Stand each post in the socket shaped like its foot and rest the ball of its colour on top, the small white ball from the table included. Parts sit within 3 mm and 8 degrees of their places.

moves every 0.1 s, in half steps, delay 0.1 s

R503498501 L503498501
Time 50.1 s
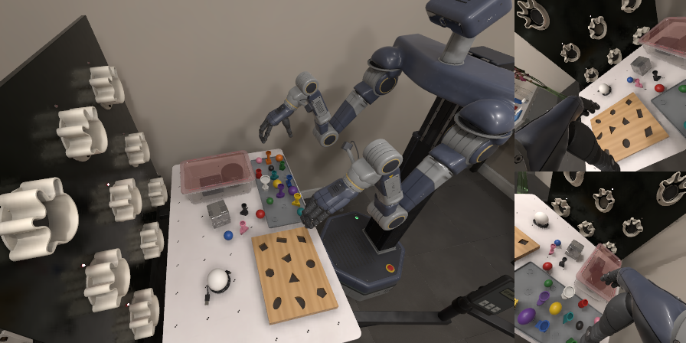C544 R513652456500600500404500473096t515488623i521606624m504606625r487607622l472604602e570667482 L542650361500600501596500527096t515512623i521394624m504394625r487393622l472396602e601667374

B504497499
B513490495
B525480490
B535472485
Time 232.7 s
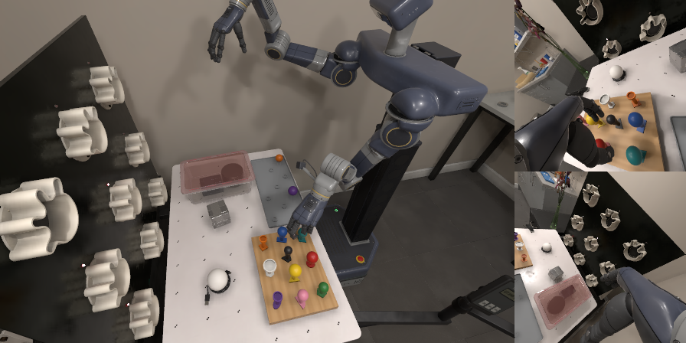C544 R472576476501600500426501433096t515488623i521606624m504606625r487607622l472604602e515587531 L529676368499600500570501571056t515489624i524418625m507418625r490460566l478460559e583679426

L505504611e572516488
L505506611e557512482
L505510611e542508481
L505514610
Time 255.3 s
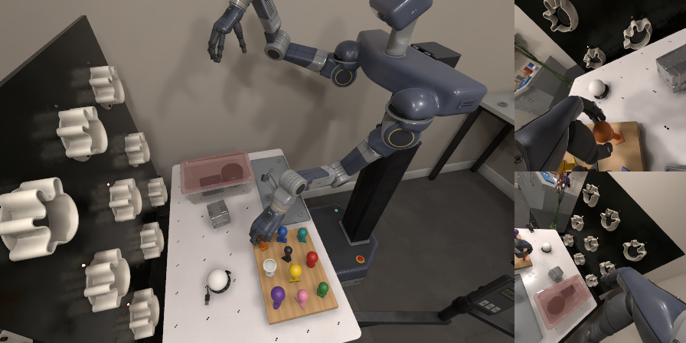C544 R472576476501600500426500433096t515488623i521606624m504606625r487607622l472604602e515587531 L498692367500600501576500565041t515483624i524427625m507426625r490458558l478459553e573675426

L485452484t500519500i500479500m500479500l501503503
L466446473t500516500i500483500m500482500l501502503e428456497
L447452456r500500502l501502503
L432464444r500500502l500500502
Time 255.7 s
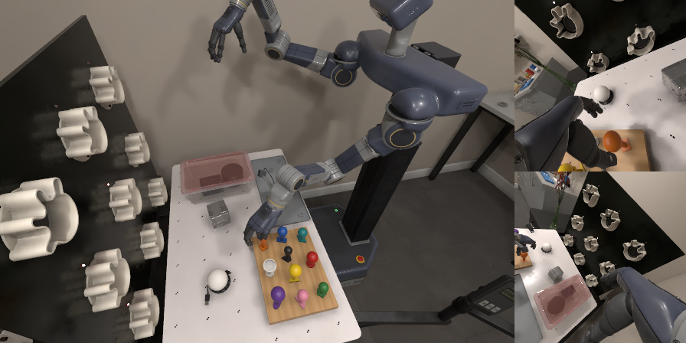C544 R472576476500600500426500433096t515488623i521606624m504606625r487607622l472604602e515587531 L494683364500600501576500565082t515502625i524405626m507405625r490459561l479461555e563670426

L426478437l500500502
L425490435r500500502
L428500436l500500501
L429512438r500500502l500499501
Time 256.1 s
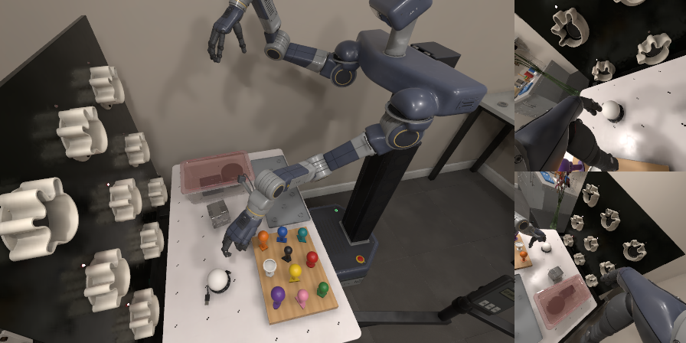C544 R472576476501600500426500433096t515488623i521606624m504606625r487607622l472604602e515587531 L478678351500600501576499565088t515505625i524402626m507402625r490459564l479462558e548658417

L429530440
L438544450l500499501
L458552465499498503500
L475552480
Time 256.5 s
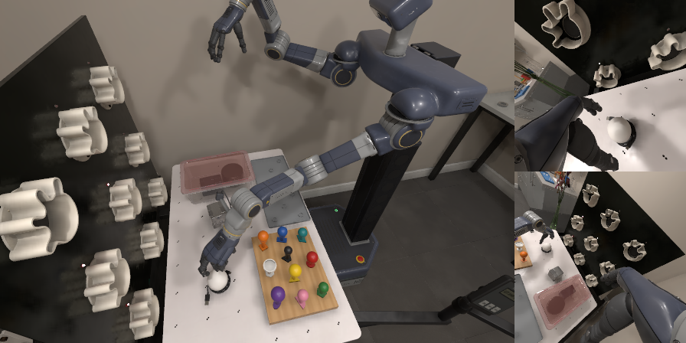C544 R472576476500600500426500433096t515488623i521606624m504606625r487607622l472604602e516587531 L462684338501600501576499565088t515505625i524402626m507402625r490459566l479461559e541648404

L489544493
L497530499
L501516502
L503506501
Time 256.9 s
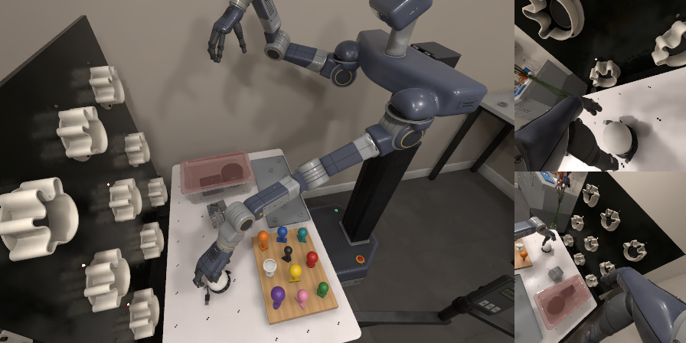C544 R472576476501600500426500433096t515488623i521606624m504606625r487607622l472604602e516587531 L459693335500600501576500565088t515505625i524402626m507402625r490459566l478461559e541648399

L503502503
hold
hold
hold
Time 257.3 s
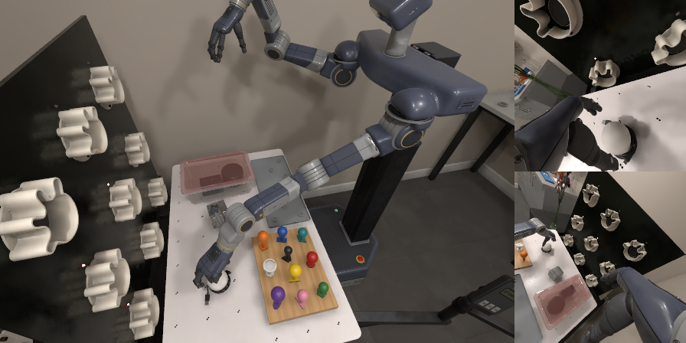C544 R472576476501600500426500433096t515488623i521606624m504606625r487607622l472604602e516587531 L458694335500600500576500565088t515505625i524402626m507402625r490459566l478461559e541648399

hold
L504526501
L504552501
L503556501
L500544500
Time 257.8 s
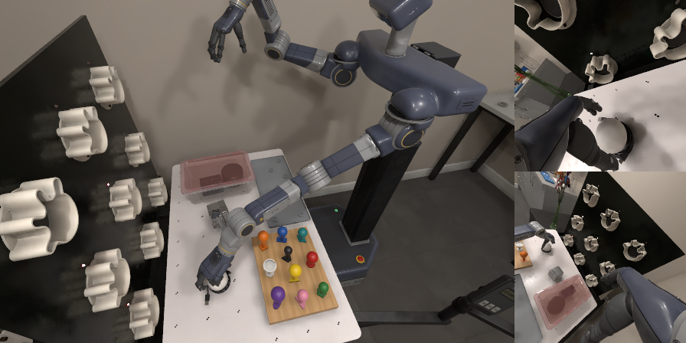C544 R472576476501600500426500433096t515488623i521606624m504606625r487607622l472604602e516587531 L459701335500600501576500566088t515505625i524402626m507402625r490459566l478461559e542650398

L503532501
L504520501
L503508501
hold
